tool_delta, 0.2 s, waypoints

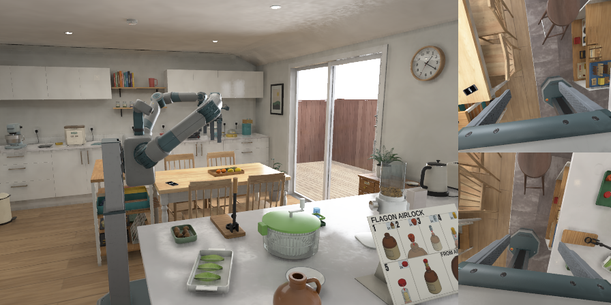R -87 254 1975, 0 100 0, 35 0 -94, 128. L -206 243 2410, 0 100 0, 35 0 -93, 128. Base. Camera 680, 0 17 99, 100 1 0

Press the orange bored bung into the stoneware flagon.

R500501500500500500500 L500501500500500500500 B550502500
